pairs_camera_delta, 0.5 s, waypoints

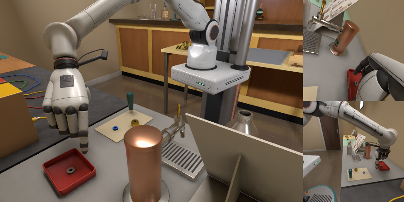R -198 99 561, 1 90 44, 28 42 -86, 71, tips 21 0 177, 21 123 178, 9 62 105, -14 57 94, -30 56 84. Base. Camera 415, -2 -89 -45

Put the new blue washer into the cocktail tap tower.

position x=+49 y=-27 z=+112 rotation rx=+0.5 ry=-0.7 rz=-0.7 grip=-29 thumb thumb_x=+0 thumb_y=+19 thumb_z=-1 index index_x=+2 index_y=-23 index_z=-21 middle middle_x=+0 middle_y=+0 middle_z=+0 little little_x=+0 little_y=+0 little_z=+0 | base forward=+0 left=+0 turn_left=+0.0
